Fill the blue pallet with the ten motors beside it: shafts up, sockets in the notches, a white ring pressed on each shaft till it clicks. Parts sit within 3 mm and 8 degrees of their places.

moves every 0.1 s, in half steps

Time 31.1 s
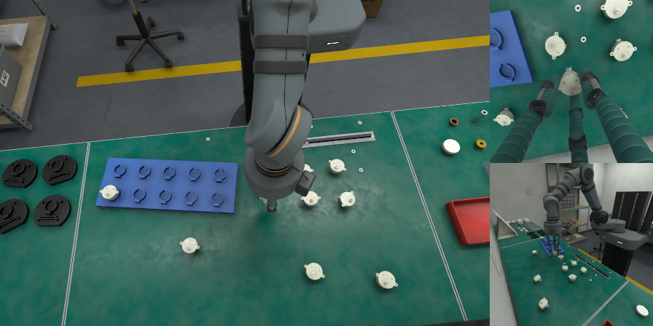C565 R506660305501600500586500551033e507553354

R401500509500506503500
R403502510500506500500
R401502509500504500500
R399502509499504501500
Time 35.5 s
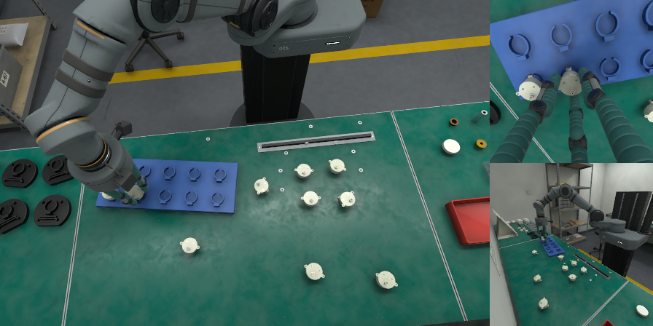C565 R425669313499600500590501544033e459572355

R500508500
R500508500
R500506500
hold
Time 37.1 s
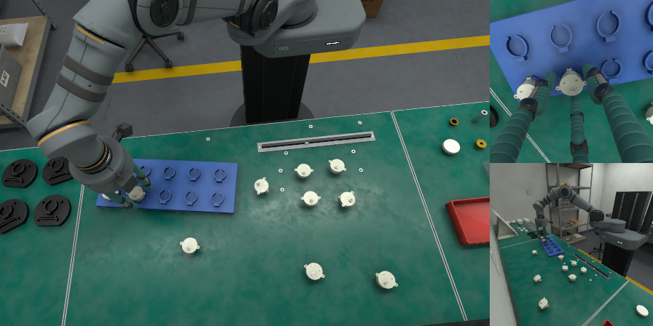C565 R425671313500600500590500544048e459573355

R501464499
R508454497
R534458485500502500500
R562470469500506500500
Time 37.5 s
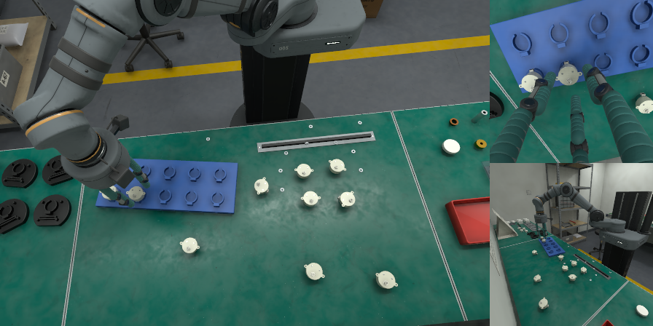C565 R427662312500600500590500543048e462569356

R583486461500508500500
R591496460500510500500
R591500460500512500500
R591500460501512499500
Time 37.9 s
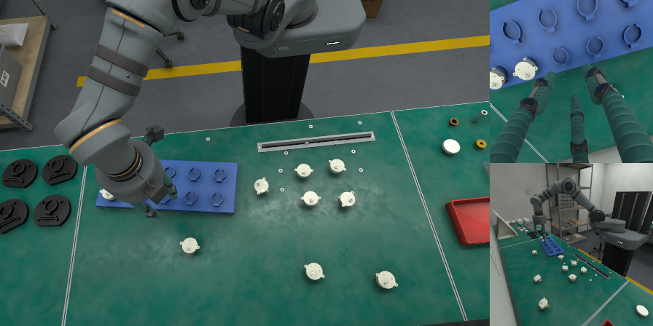C565 R446660304499600500593501536048e474565352

R592500459501512499500
R594502460500514500500
R594500460500516500500
R595500461500516500500
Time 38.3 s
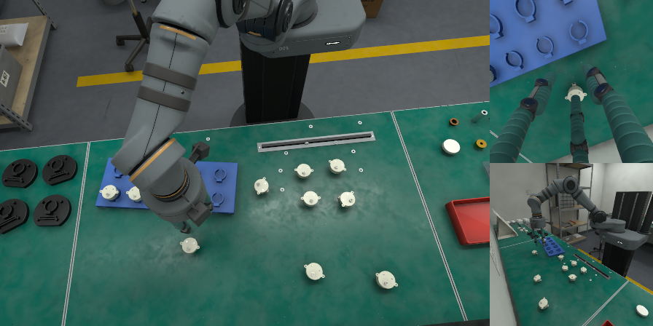C565 R466661295499600500596500526048e486564346

R593500462500514500500
R591502460499514499500
R590506459499514499500
R590508459500514500500
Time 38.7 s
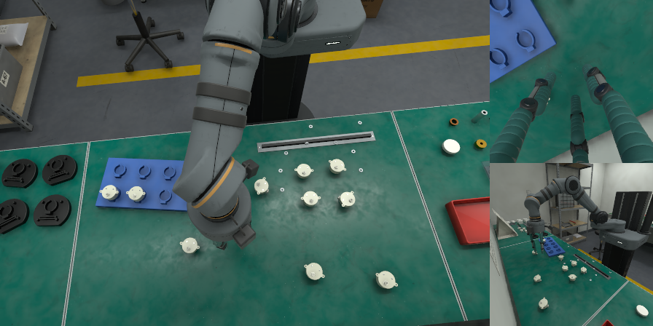C565 R486661287500600500599500515048e498566340

R591504460500514500500
R593502462500514500500
R591500460499512499500
R590502459499510499500
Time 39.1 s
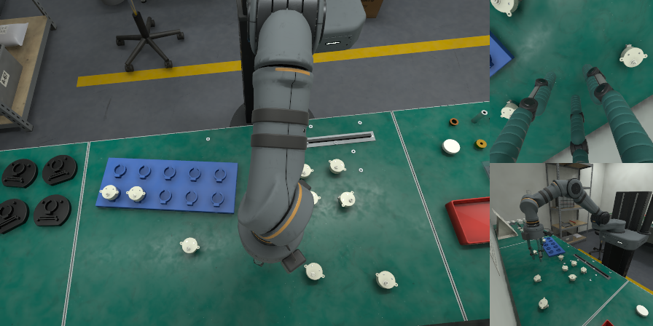C565 R506662279500600500600500505048e510570334

R588504460499510499500
R587506459500508500500
R578520463500506500500
R565538469
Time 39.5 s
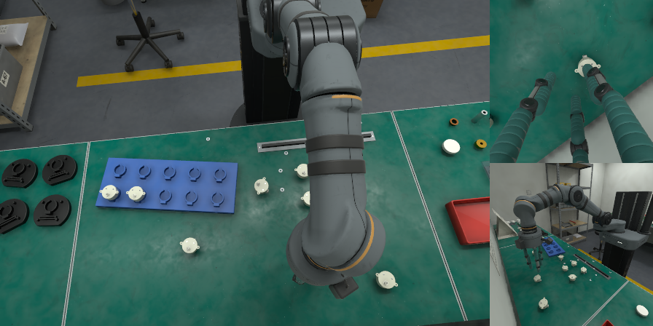C565 R524664270500600501600500499048e522579328

R536550481
R512552492
R500542497
R497526497
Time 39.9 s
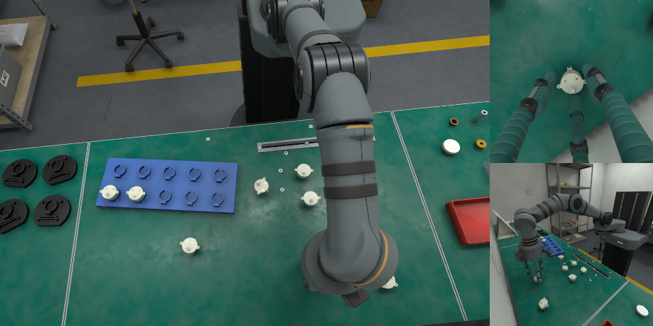C565 R529674268500600501600500499048e525586324

hold
hold
R500500500
hold
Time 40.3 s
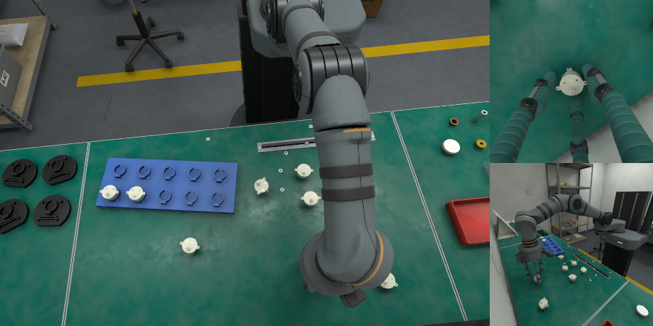C565 R529675268500600500600500499048e525586324

R500500500500498500479
hold
hold
hold
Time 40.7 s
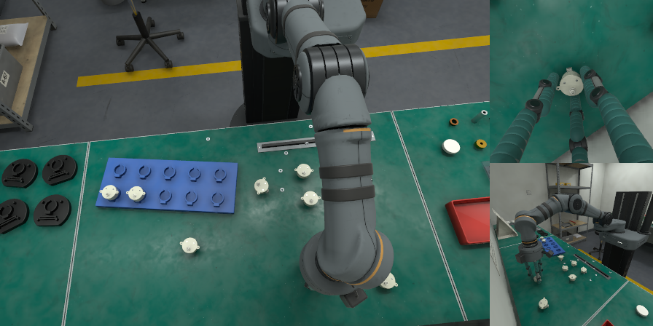C565 R529675268500600500600500500039e525586324

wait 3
R500500500500500500493
R500500500500500500504
hold
hold
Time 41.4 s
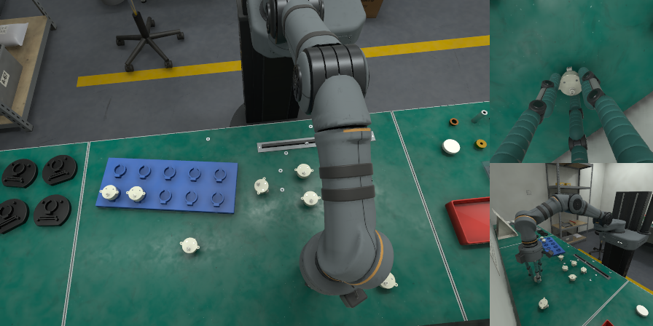C565 R529675268500600500600500500033e525586324

R500490500
R500478500
R500460500
R496448504
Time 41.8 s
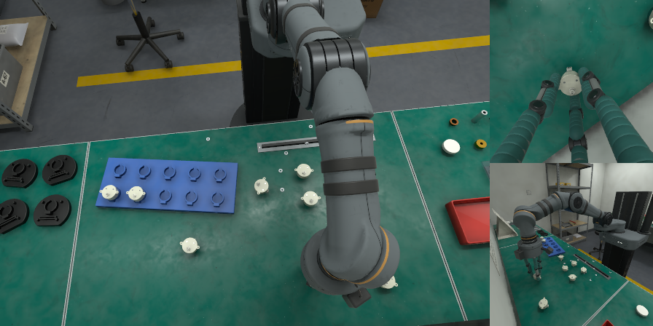C565 R529669268500600500600500500033e525585325

R477440514500496500500
R453446526500490500500
R429466538500488500500
R411490547503486500500
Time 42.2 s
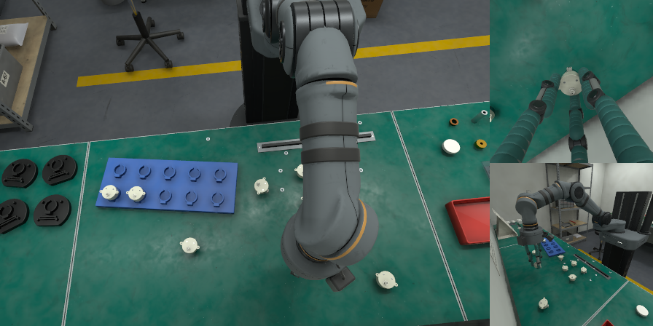C565 R517660274500600499600500507033e519574331

R407502548503486500500
R407502548501484499500
R409498548500484500500
R405498547501484501500
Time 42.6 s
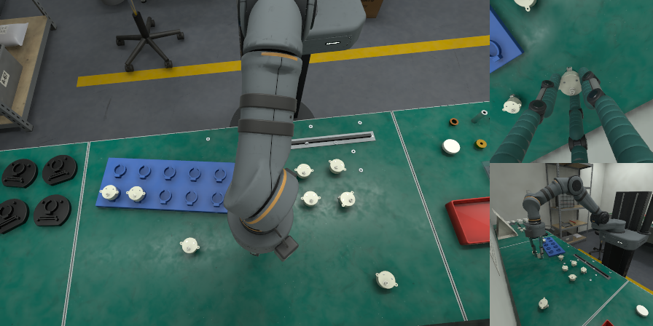C565 R497660284500600499598500518033e506566338

R408498544501484501500
R409500543501482501500
R411500544501482501500
R409500545500484500500
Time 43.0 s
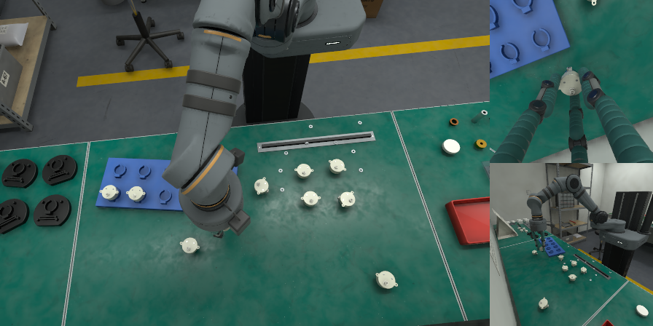C565 R478660293500600500595500531033e494563344

R409498548500486500500
R409496548500486500500e438496534
R408498547503486500500
R407500548503488500500
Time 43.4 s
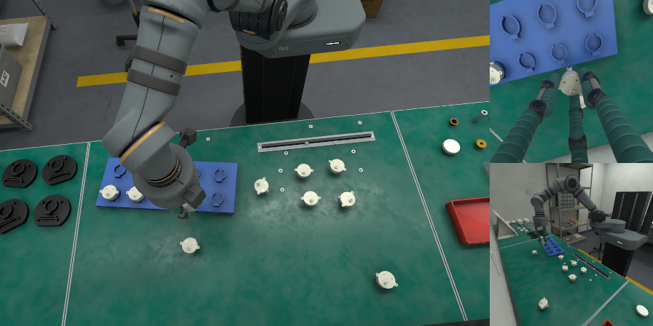C565 R458660303500600500591500541033e482562351

R408502547500492500500
R415506545
R437524532
R464540516
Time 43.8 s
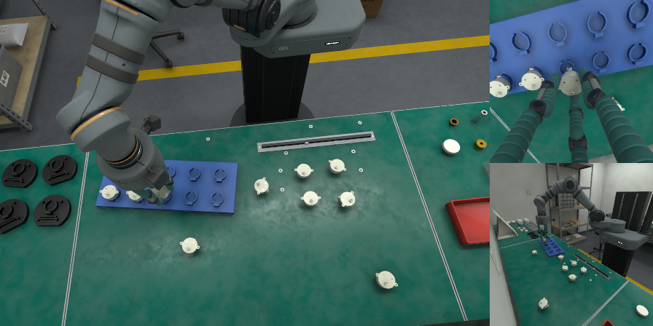C565 R442663311501600500590499543033e471563356

R488540505
R497526503
R500512503
hold
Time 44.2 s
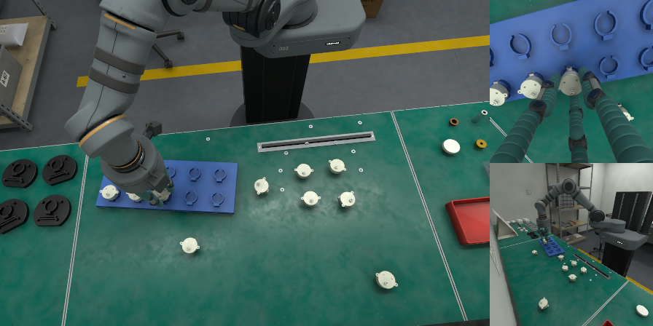C565 R441668312500600500590500543033e469565355

hold
R501498499500498500500
hold
R500500500
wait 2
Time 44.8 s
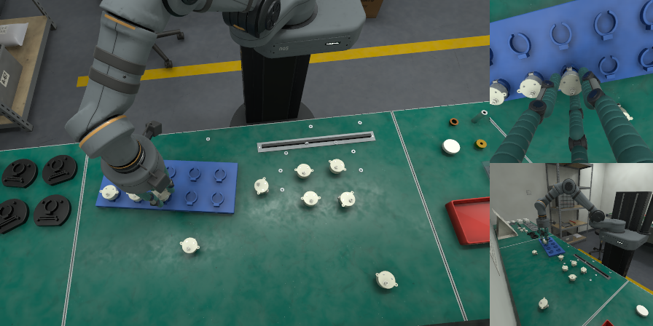C565 R441668312500600500590500544033e469565355

hold
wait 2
R500500500500496500500
R499502501500494500500
R499502501500496500500
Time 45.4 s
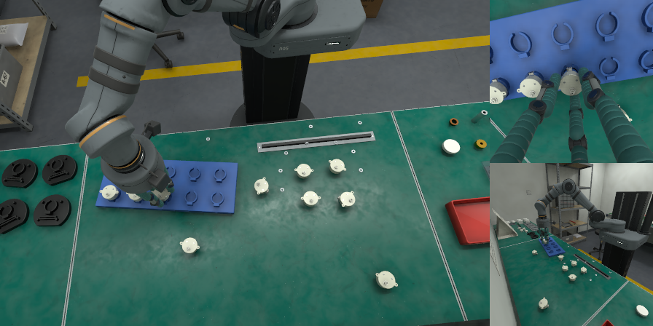C565 R441668312500600500589500547033e469565355

R500504503500498500500
R501504501
R500506500
R500506500
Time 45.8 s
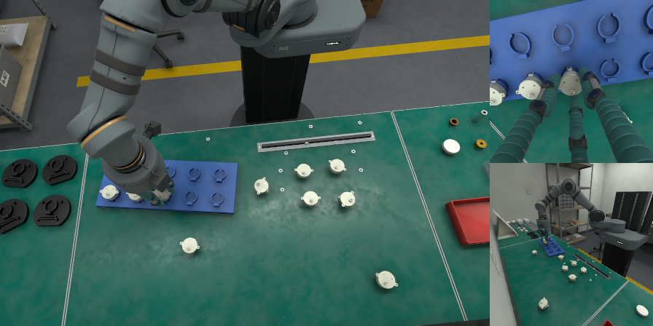C565 R441670312500600500588500547033e469566355

R500508500
R500508500
R500506500
hold
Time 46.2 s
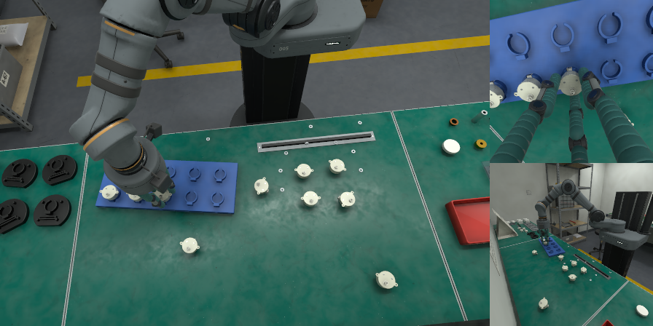C565 R441671312500600500588500547033e468566354

hold
hold
R500500500500500500515
hold
hold
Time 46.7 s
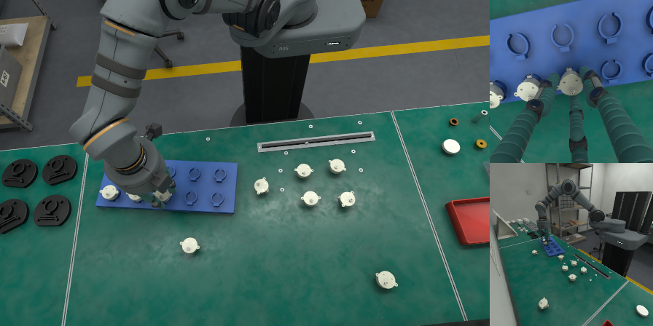C565 R441671312500600500588500547042e468566354

hold
hold
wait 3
R500492500
R500480500
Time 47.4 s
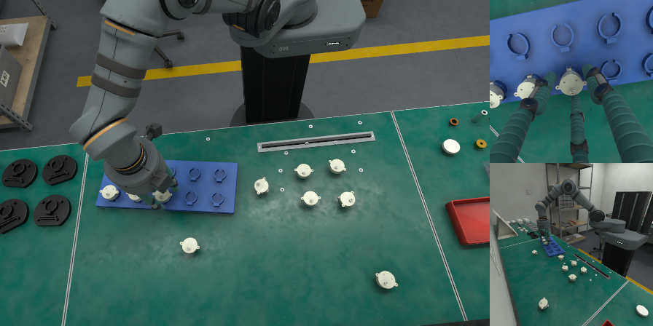C565 R441670312500600500588500547048e468566355

R501464499
R510452495
R536458486
R564472476500502500500
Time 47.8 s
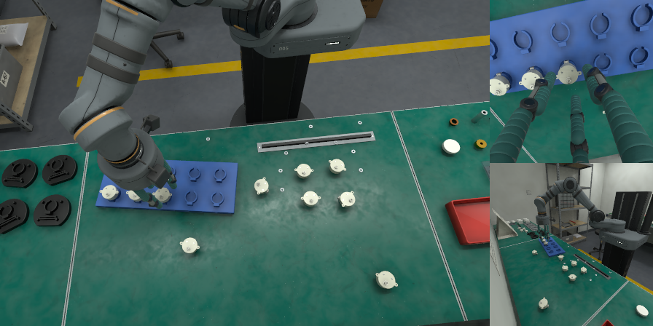C565 R444662311500600500588500547048e472562356

R580488467500506500500
R583498464500508500500
R584504465499510499500
R583504466499512499500
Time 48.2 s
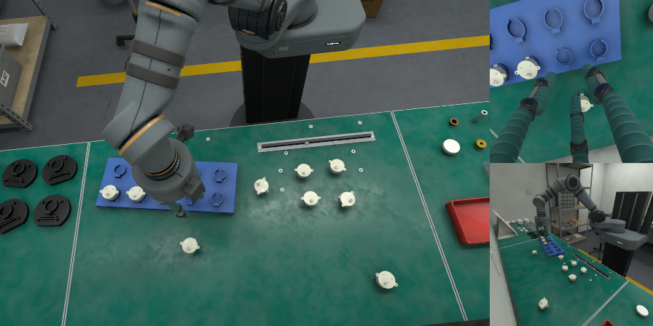C565 R461661304500600499591501542048e482560353

R586502466499514499500
R587500465499514499500
R586500466499514499500
R586500466497514497500
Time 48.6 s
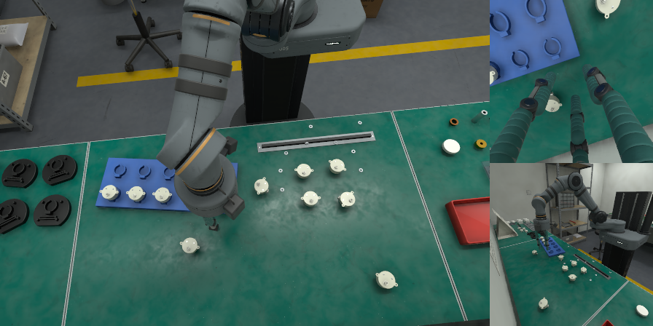C565 R480661297500600498595500532048e493560349

R586502466497516497500
R584502465499516499500
R583504466499514499500
R584506468497514497500
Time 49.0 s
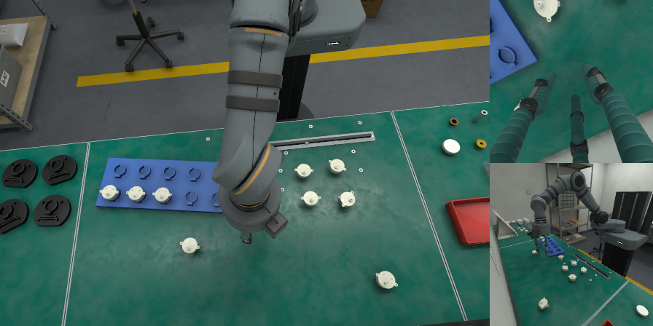C565 R496661290501600497598500522048e504561344

R586504469496514499500
R585502471497514500500
R586502472499514499500
R586500469497514497500
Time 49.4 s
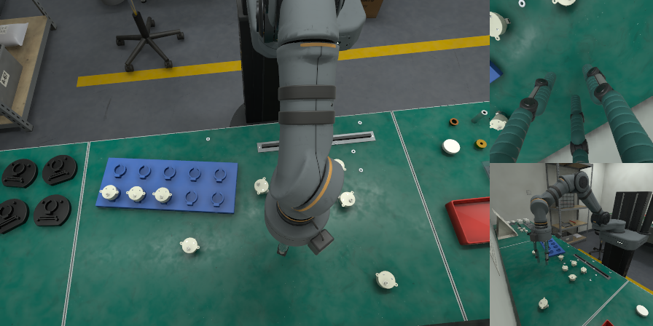C565 R516662283501600495600499510048e515563340

R586500469497512497500
R584500468499510499500
R584500465499508499500
R583498464497506500500
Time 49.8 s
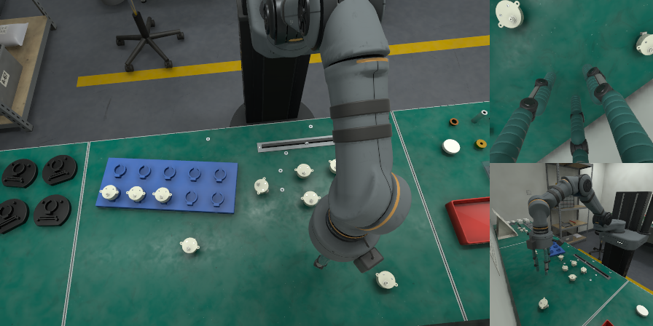C565 R533662278502600494600499502048e527568336

R581500465
R582502468
R583504466
R583504466
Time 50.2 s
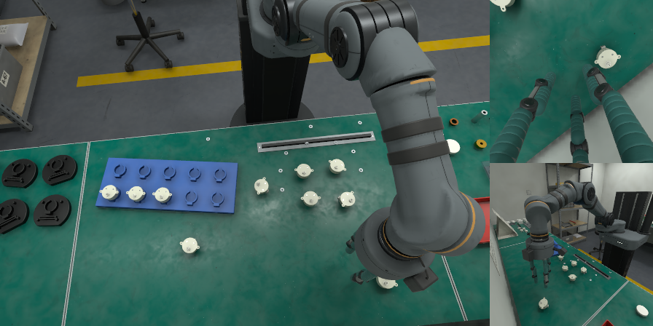C565 R553662270501600494600499500048e539577331

R577518470
R568534472
R540548479
R516552488
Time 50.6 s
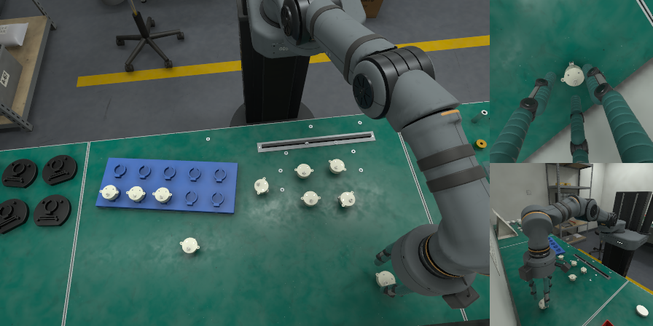C565 R567669265501600494600499501048e549592326

R501540493
R501524496
R501512496
hold
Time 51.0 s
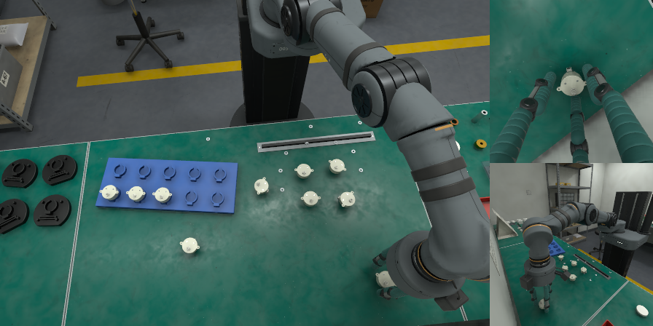C565 R567675264501600493600499501048e549595325

hold
hold
hold
hold
R500500500500500500479
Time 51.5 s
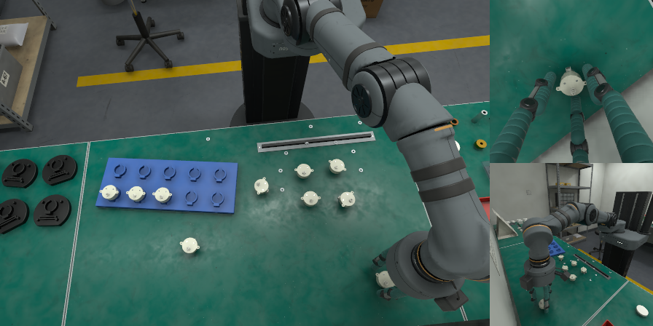C565 R567675263501600493600499501048e549595325

R499500499
hold
hold
hold
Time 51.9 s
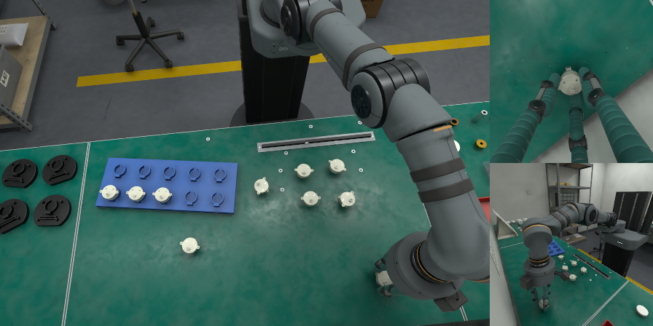C565 R567675263501600493600499501034e549595325

hold
hold
R500500500500500500493
R500500500500500500504
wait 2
R499492501
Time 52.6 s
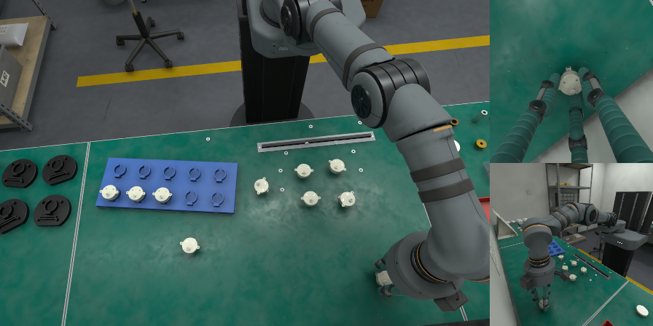C565 R567675263501600493600499501033e549595325

R499482501
R499462504
R495448509
R477440520
